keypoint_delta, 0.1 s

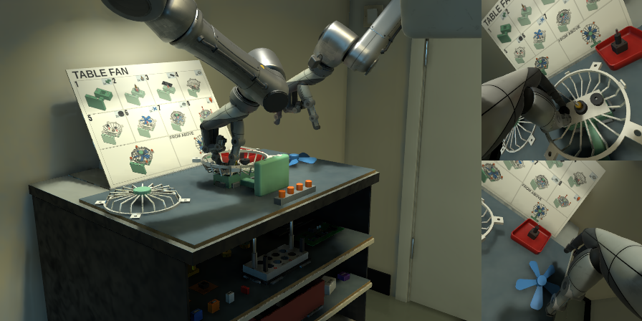R 137 233 1296, 0 100 0, -73 0 68, 73, tips 9 -10 133, 16 112 134, 7 47 80, -11 44 71. L -42 284 1096, -1 100 0, 84 0 -54, 6, tips 16 -34 134, 17 -65 135, 7 -47 76, -11 -43 67. Camera 346, 0 25 97, 100 2 0

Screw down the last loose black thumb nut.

R500500501503501496497501503t500499499i500500500m500500500r500500500 L498500500490500498515500505t502480493i503516494m500500497r500500497
